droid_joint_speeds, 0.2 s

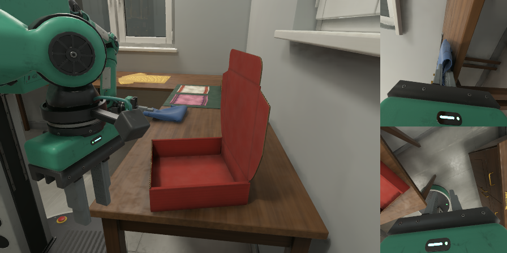R joints 68 87 -77 123 -96 83 -124, 419 -449 170, 0 0 -100, -34 -94 0, 30. L joints 11 75 -89 121 -80 -74 43, 360 362 27, 99 -9 -10, -10 1 -99, 7. Torso joints 653. Base. Camera 554 -714 404, 0 92 -39, 100 1 2

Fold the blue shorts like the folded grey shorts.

[0.00, 0.00, 0.00, 0.00, 0.00, 0.00, 0.00, 0.72, 0.02, -0.03, 0.06, 0.06, 0.15, -0.05, -0.12, 0.93, 0.000, 0.000, 0.000, 0.00]
